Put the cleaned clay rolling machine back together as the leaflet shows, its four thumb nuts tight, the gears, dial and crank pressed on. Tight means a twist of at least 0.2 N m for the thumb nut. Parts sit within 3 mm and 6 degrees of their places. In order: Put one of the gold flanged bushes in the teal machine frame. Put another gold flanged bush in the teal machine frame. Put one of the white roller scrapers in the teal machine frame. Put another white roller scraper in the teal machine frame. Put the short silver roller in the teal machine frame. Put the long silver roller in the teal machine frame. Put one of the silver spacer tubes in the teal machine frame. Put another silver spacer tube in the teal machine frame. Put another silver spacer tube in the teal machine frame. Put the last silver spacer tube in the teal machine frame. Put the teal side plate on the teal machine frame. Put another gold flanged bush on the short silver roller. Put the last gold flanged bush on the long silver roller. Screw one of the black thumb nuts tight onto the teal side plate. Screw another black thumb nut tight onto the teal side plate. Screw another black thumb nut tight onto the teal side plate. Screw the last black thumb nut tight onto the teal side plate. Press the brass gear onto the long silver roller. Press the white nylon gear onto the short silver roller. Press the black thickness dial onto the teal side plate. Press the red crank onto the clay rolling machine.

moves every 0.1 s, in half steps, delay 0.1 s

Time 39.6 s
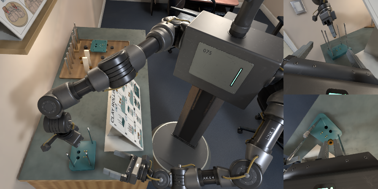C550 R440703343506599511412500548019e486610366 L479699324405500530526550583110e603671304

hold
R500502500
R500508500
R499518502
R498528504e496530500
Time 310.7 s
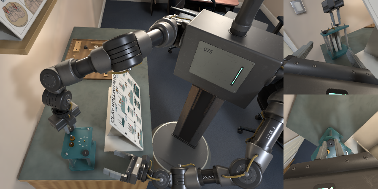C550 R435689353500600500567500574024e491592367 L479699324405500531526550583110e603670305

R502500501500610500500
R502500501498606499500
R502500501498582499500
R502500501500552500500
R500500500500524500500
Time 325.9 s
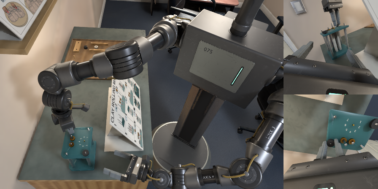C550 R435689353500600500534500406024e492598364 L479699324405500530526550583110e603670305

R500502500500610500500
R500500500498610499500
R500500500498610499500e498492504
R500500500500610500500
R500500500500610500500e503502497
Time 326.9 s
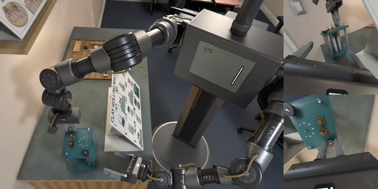C550 R435689353500600500400500504024e491592367 L479699324405500531526550583110e602670305

R500500500500612500500e503504499
R500500500500610500500
R500500500500610500500e500498500
R500500500500610500500e502504496
R500500500500610500500
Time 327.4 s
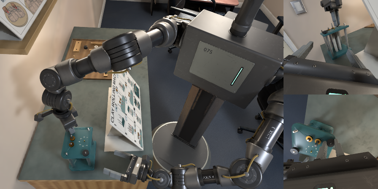C550 R435689353500600500449500586024e491592367 L479699324405500530526550583110e603670305

R500500500500608500500e500500500
R500500500500610500500e503506497
R500500500500612500500
R500500500500612500500e500498500
R500500500500610500500e501500498
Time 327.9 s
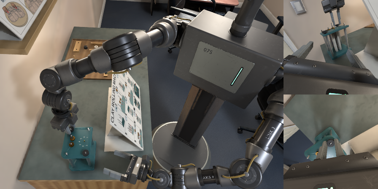C550 R435689353500600500543500590024e491592367 L479699324405500531526550583110e603670305

R500500500500608500500e500500500
R500500500500610500500
R500500500500612500500
R500500500500594500500
R500500500498566499500
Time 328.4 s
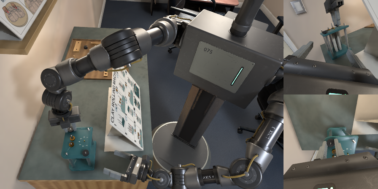C550 R435689353500600500599500516024e490590368 L479699324405500531526550583110e603670305

R500500500498538499500
hold
R500500500500504500500
hold
hold
R500500500500500500515
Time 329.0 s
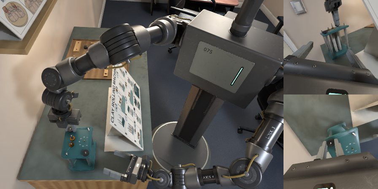C550 R435689353500600500600500492024e489588370 L479699324405500530526550583110e603670305

R500500500500500500508
hold
hold
hold
hold
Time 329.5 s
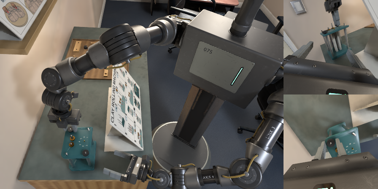C550 R435689353500600500600500492032e489588370 L479699324405500530526550583110e603670305

R502498501500492500500
R502498501500478500500
R500500500500450500500
R500500500500420500500
R500500500500398500500
R500500500500392500500
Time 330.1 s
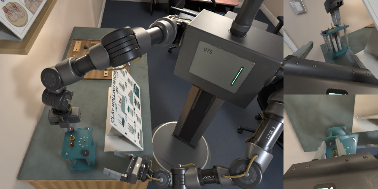C550 R435689353500600500597500525032e490590368 L479699324405500530526550583110e603670305

R500500500500390500500
R500500500499390502500
R502500501499388502500
R500500500500390500500
R501500498500390500500
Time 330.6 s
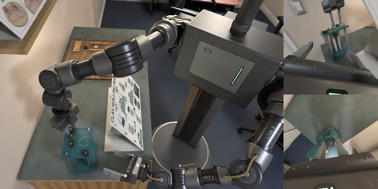C550 R435689353500600500534500594032e492597365 L479699324405500530526550583110e603670305

R500500500500390500500e502514495
R500500500500390500500
R500498500500392500500e500500500
R502500501500390500500e502500501
R500498500500390500500e501494503
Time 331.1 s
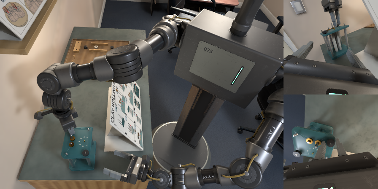C550 R435689353500600500440500580032e493601363 L479699324405500530526550583110e602670305

R500500500500390500500e500500500
R500498500500392500500e500498500
R501500503500390500500e500498500
R500502500500388500500e500502500
R500500500500390500500e500498500
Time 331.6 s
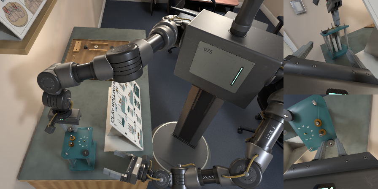C550 R435689353500600500400500495032e493600363 L479699324405500530526550583110e603670305

R500500500500392500500e500498500
R500498500500390500500e502498501
R502500501500390500500e502498501
R502500501500390500500
R500498500500390500500e501500498
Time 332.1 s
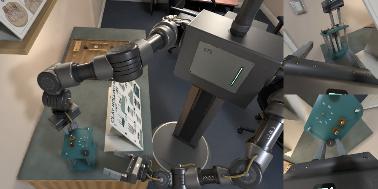C550 R435689353500600500448500414032e493600364 L479699324405500531526550583110e603671305

R500500500500388500500e500502500
R499500502500390500500e499496502
R499502502500390500500e500500500
R500498500500392500500e500498500
R502500501500408500500
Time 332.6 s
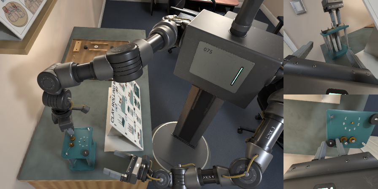C550 R435689353500600499543500410032e493600363 L479699324405500530526550583110e602670305

R500500500500434500500
R500500500502462501500
R500500500502484501500
R500498500500496500500
hold
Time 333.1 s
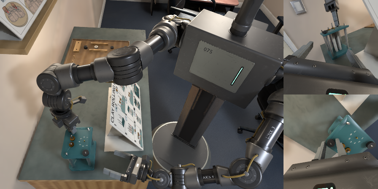C550 R435689353500600500582500443032e493602363 L479699324405500530526550583110e603670305

R502500501500500500468
hold
hold
hold
hold
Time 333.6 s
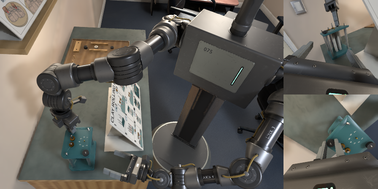C550 R435689353500600500583500444025e493602363 L479699324405500530526550583110e603670305

hold
R500500500500508500500
R500500500500522500500
R500500500500550500500e498484505
R500500500500580500500
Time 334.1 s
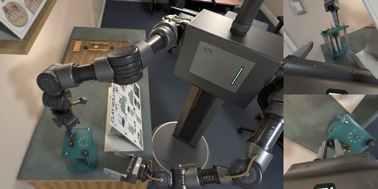C550 R435689353500600500576500435024e493602363 L479699324405500530526550583110e602670305

R500500500500600500500
R500500500497608501500
R500500500499610502500e495472511
R500500500500612500500
R500500500498612499500
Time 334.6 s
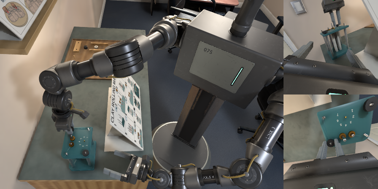C550 R435689353499600500495500400024e492596365 L479699324405500531526550583110e603670305

R500500500498610499500e495486507
R500500500498610499500e497494503
R500500500500610500500e498498499
R500500500500608500500e501502498
R500500500500610500500e500500500
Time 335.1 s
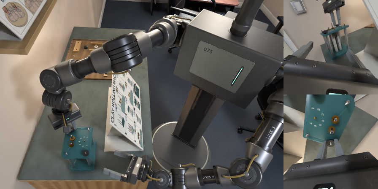C550 R435689353500600500414500448024e491593366 L479699324405500530526550583110e603670305

R500500500500610500500e502500501
R500500500500612500500e503500499
R502500501500610500500e503500499
R502500501500610500500e502498501
R502500501500610500500e500500500
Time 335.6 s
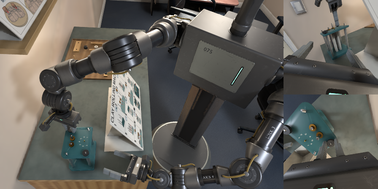C550 R435689353500600500410500543024e491593366 L479699324405500531526550583110e603670305

R502500501500610500500e501500498
R502500501500610500500e500500500
R502500501500608500500e500500500
R502500501500610500500e500502500
R502500501500612500500e500500500
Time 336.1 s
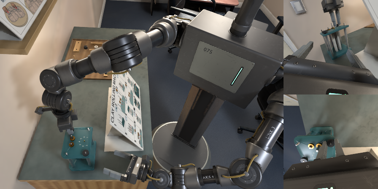C550 R435689353500600500485500599024e491593367 L479699324405500530526550583110e603670305

R502500501500610500500e500500500
R500500500500610500500e501500498
R500500500500610500500e500500500
R500500500500610500500e502500501
R501500498500610500500
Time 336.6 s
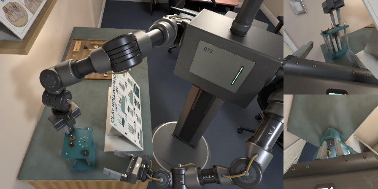C550 R435689353500600500574500567024e491593367 L479699324405500531526550583110e602670305

R501500498500610500500
R501498498499596502500
R500498500497568501500
R500498500498538499500
R500498500500516500500
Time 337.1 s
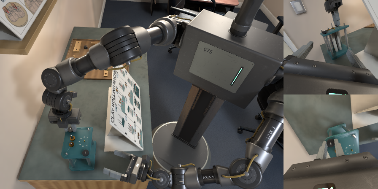C550 R435689353500600500600500495024e490589369 L479699324405500531526550583110e603670305

hold
hold
R501498498500500500514
R501498498500500500508
hold
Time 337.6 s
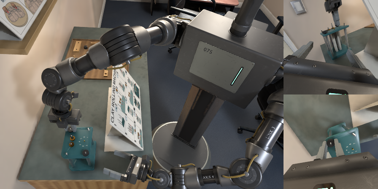C550 R435689353500600500600500492031e489589369 L479699324405500530526550583110e603670305

hold
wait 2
R499500502500498500500
R499500502500486500500
R500500500500466500500
R503500499500436500500
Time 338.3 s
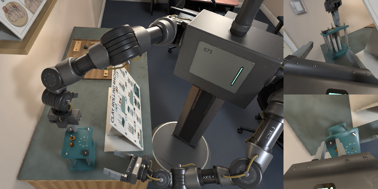C550 R435689353500600500600500495032e489589369 L479699324405500530526550583110e603670305

R500500500500408500500
R502500501500392500500
R500500500500390500500
R500500500500390500500
R500500500500390500500
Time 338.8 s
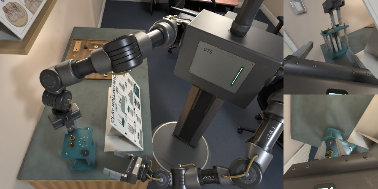C550 R435689353500600500574500567032e491594366 L479699324405500530526550583110e603670305

R500500500500390500500
R502500501500390500500
R502500501500390500500e505516493
R500500500500390500500e503508497
R500500500500390500500e500500500
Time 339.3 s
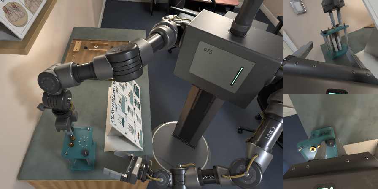C550 R436689353500600500485500599032e493600363 L479699324405500531526550583110e603670305

R500500500500390500500e500498500
R499498502500392500500
R499500502500390500500e500502500
R502500501500390500500
R500498500500390500500e500494500
